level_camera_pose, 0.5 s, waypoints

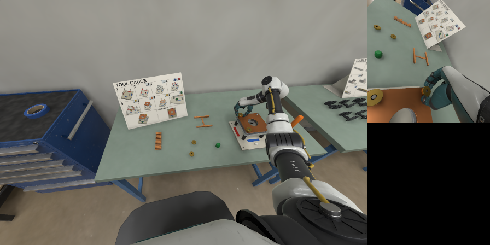R 352 538 541, 0 100 1, -90 0 44, 23, tips 15 26 125, 24 64 126, 7 64 126, -10 40 66, -21 39 59. Base. Head -12 48. Camera 1502, 0 75 66, 100 0 0
R588634385500600501410500544023t500500500i500500500m500500500r500500500l500500500 B500500500 E500500

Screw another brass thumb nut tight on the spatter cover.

R588635385500600500430500571005t503524492i498489496m499490495r500500496l501500497
